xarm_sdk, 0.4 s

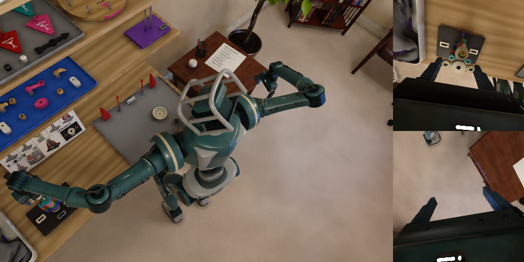R 169 -518 226, 0 0 -100, 98 -17 0, 110. L 208 746 239, 0 0 -100, 27 -96 0, 74. Base. Camera -331 508 1553, 31 -36 -88, -54 -83 15
right.set_servo_cartesian([168.9, -517.5, 226.1, 179.8, 0.0, 80.1])
right.set_gripper_position(850)
left.set_servo_cartesian([208.0, 746.0, 239.0, -179.9, -0.1, 15.4])
left.set_gripper_position(575)
base.move(0.0, 0.0, 0.0)

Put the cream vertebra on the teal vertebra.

left.set_servo_cartesian([203.2, 741.6, 238.7, -179.9, -0.1, 15.3])
left.set_gripper_position(502)
base.move(-0.1, 0.1, 0.0)
